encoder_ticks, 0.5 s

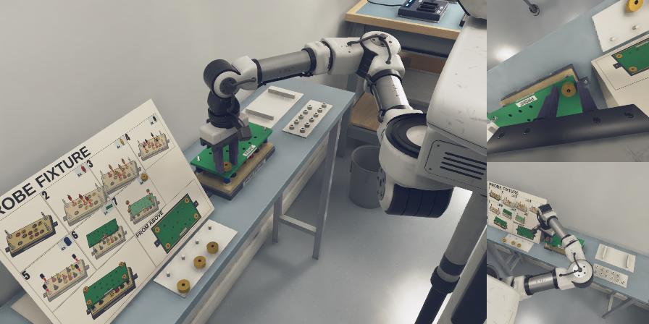R joints 66 103 -84 120 -76 89 67, 652 -36 91, 0 0 -100, 23 97 0, 35. Torso joints 632. Base. Camera 209 619 710, 41 -68 -61, -86 -51 -1
2802,3215,1095,3409,1185,3064,2814,35,632,0,0,2048

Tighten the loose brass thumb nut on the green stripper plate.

2793,3155,1129,3411,1147,3123,2124,35,632,0,0,2048
